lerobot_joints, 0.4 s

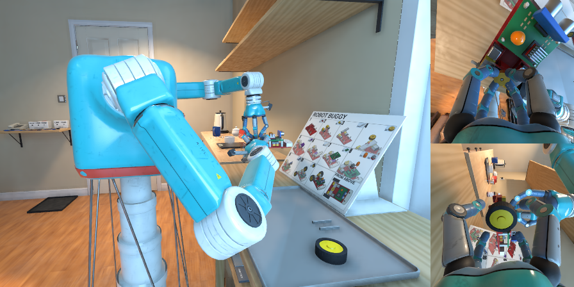R joints 25 36 -42 112 100 -18 -10, 429 -10 953, 33 94 1, 66 -24 71, 76, tips 0 -45 123, 45 0 123, 0 45 123, -44 0 123. L joints 89 34 -70 93 -92 91 49, 466 54 986, 9 -3 -100, 88 -47 9, 18, tips 0 16 122, 16 0 122, 0 -16 122, -15 0 123. Torso joints 430. Base. Camera 63 -761 1111, 27 95 -17, 96 -27 -1
{"right_j1.pos": 25.5, "right_j2.pos": 35.5, "right_j3.pos": -42.2, "right_j4.pos": 111.9, "right_j5.pos": 100.0, "right_j6.pos": -18.5, "right_j7.pos": -10.4, "right_grip.pos": 60, "right_thumb_x.pos": 0.0, "right_thumb_y.pos": -45.0, "right_thumb_z.pos": 122.8, "right_index_x.pos": 44.9, "right_index_y.pos": 0.0, "right_index_z.pos": 122.8, "right_middle_x.pos": 0.0, "right_middle_y.pos": 44.6, "right_middle_z.pos": 122.8, "right_ring_x.pos": -44.4, "right_ring_y.pos": 0.0, "right_ring_z.pos": 122.7, "left_j1.pos": 89.3, "left_j2.pos": 33.6, "left_j3.pos": -69.5, "left_j4.pos": 93.0, "left_j5.pos": -91.8, "left_j6.pos": 90.5, "left_j7.pos": 48.9, "left_grip.pos": 15, "left_thumb_x.pos": 0.0, "left_thumb_y.pos": 15.6, "left_thumb_z.pos": 121.6, "left_index_x.pos": 16.5, "left_index_y.pos": 0.0, "left_index_z.pos": 122.3, "left_middle_x.pos": 0.0, "left_middle_y.pos": -16.3, "left_middle_z.pos": 122.3, "left_ring_x.pos": -15.4, "left_ring_y.pos": 0.0, "left_ring_z.pos": 122.8, "t1.pos": 430.1, "forward.pos": 0.0, "left.pos": 0.0, "turn_left.pos": 0.0}

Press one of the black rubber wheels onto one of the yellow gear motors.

{"right_j1.pos": 20.5, "right_j2.pos": 38.3, "right_j3.pos": -37.5, "right_j4.pos": 115.0, "right_j5.pos": 104.4, "right_j6.pos": -22.0, "right_j7.pos": -14.7, "right_grip.pos": 61, "right_thumb_x.pos": 0.0, "right_thumb_y.pos": -44.8, "right_thumb_z.pos": 122.8, "right_index_x.pos": 45.2, "right_index_y.pos": 0.0, "right_index_z.pos": 122.8, "right_middle_x.pos": 0.0, "right_middle_y.pos": 44.2, "right_middle_z.pos": 122.8, "right_ring_x.pos": -44.9, "right_ring_y.pos": 0.0, "right_ring_z.pos": 122.6, "left_j1.pos": 89.4, "left_j2.pos": 33.7, "left_j3.pos": -69.4, "left_j4.pos": 93.2, "left_j5.pos": -91.9, "left_j6.pos": 90.5, "left_j7.pos": 49.1, "left_grip.pos": 3, "left_thumb_x.pos": -1.0, "left_thumb_y.pos": -9.5, "left_thumb_z.pos": 102.8, "left_index_x.pos": -16.5, "left_index_y.pos": -8.0, "left_index_z.pos": 95.8, "left_middle_x.pos": -4.0, "left_middle_y.pos": 17.7, "left_middle_z.pos": 97.8, "left_ring_x.pos": 17.3, "left_ring_y.pos": -8.0, "left_ring_z.pos": 98.0, "t1.pos": 430.2, "forward.pos": 0.0, "left.pos": 0.0, "turn_left.pos": 0.0}
